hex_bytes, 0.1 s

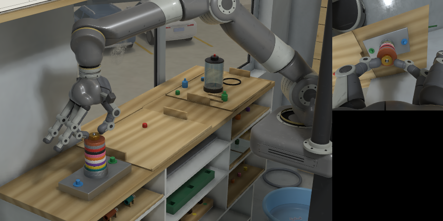R -197 662 1371, 0 100 0, -78 0 -62, 30, tips 0 -28 158, 30 125 157, 0 25 160, -30 124 158. Base. Camera 812, 0 39 92, 100 -1 0

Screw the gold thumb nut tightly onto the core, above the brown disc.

8068067F8804803592CCE800800800800800800800800800800800800800800800
